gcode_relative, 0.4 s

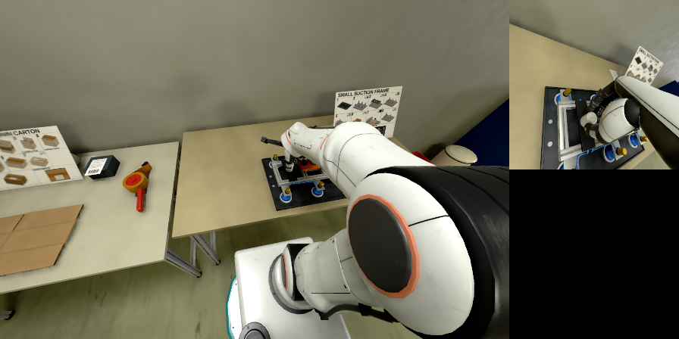R 493 -119 133, 0 0 -100, 81 -58 0, 25, tips 21 44 177, 34 91 179, 9 91 178, -14 57 94, -30 55 85. Base. Camera 16 142 725, 62 -12 -78, -19 -98 0

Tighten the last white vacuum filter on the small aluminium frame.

G91 G1 X0.4 Y1.2 Z-0.5 A0.5 B-0.1 C-7.0 S7.5
M100 (thumb) 2.0 14.0 -3.9
M100 (index) -1.2 -6.7 -1.5
M100 (middle) -0.9 -5.3 -1.7
M100 (ring) 0.1 0.0 -6.1
M100 (little) 1.7 1.7 -6.7
